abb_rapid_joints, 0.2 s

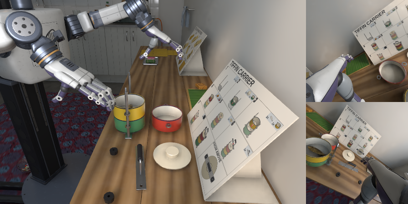R joints 97 66 -84 124 -106 71 -135, 499 -220 202, 0 0 -100, 96 29 0, 96, tips 15 -35 108, 21 127 109, 4 129 110, -13 129 106, -31 124 85. L joints 112 41 -99 108 71 -90 94, 570 173 236, 0 -4 -100, -89 -46 2, 96, tips 15 34 108, 21 -128 109, 4 -129 110, -13 -129 106, -30 -124 85. Torso joints 629. Base. Camera 867 -585 473, -35 81 -47, 91 41 1
T_ROB_R: MoveAbsJ [96.6,65.7,-84.3,124.4,-106.5,71.0,-135.0], vmax, fine, tool0;
T_ROB_R: g_MoveTo 96.0;
T_ROB_R: Set_thumb [14.9,-34.7,107.8];
T_ROB_R: Set_index [21.2,127.5,109.0];
T_ROB_R: Set_middle [3.8,128.8,109.9];
T_ROB_R: Set_ring [-13.0,129.1,105.8];
T_ROB_R: Set_little [-30.5,123.7,85.1];
T_ROB_L: MoveAbsJ [111.8,40.6,-99.3,108.1,71.1,-90.2,94.3], vmax, fine, tool0;
T_ROB_L: g_MoveTo 96.0;
T_ROB_L: Set_thumb [15.2,34.4,108.1];
T_ROB_L: Set_index [21.0,-127.9,108.8];
T_ROB_L: Set_middle [4.0,-128.8,109.7];
T_ROB_L: Set_ring [-12.5,-128.7,106.2];
T_ROB_L: Set_little [-30.3,-123.6,85.2];
Set_torso [629.4];
Set_base [0.0,0.0,0.0];

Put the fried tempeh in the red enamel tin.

T_ROB_R: MoveAbsJ [96.7,65.7,-84.2,124.3,-106.3,71.1,-135.2], vmax, fine, tool0;
T_ROB_R: Set_thumb [14.9,-34.9,107.6];
T_ROB_R: Set_index [21.2,127.2,109.2];
T_ROB_R: Set_middle [3.8,128.8,109.8];
T_ROB_R: Set_ring [-12.9,129.2,105.7];
T_ROB_R: Set_little [-30.6,123.7,85.1];
T_ROB_L: MoveAbsJ [110.4,47.3,-101.1,106.3,68.1,-85.8,88.3], vmax, fine, tool0;
T_ROB_L: Set_thumb [15.1,34.1,108.1];
T_ROB_L: Set_middle [4.0,-128.8,109.6];
T_ROB_L: Set_ring [-12.5,-129.2,105.8];
T_ROB_L: Set_little [-30.3,-123.7,85.6];
Set_torso [627.9];
